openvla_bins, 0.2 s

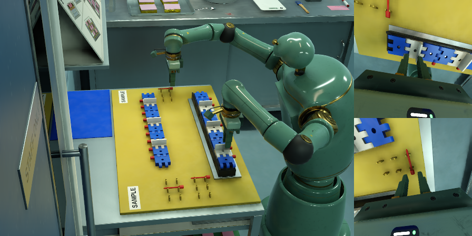R -23 -164 2082, -4 84 55, -15 -55 82, 25. L 178 85 1638, -4 83 55, -14 -55 82, 22. Base. Camera 1083, 4 -83 -56

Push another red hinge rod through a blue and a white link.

128 128 128 128 128 128 59 105 150 103 128 128 128 59 128 128 128
